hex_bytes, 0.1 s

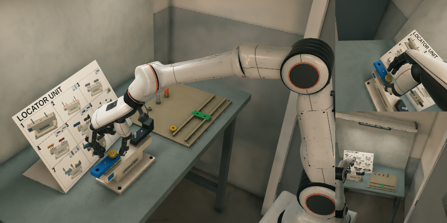R -178 754 837, 0 100 1, -100 0 3, 44, tips 21 34 177, 34 99 178, 9 99 178, -14 57 94, -30 56 84. Camera 882, 0 58 81, 100 0 0

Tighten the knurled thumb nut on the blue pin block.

80080080080880C7F6AE1800800800800800800800800800800800800800800800
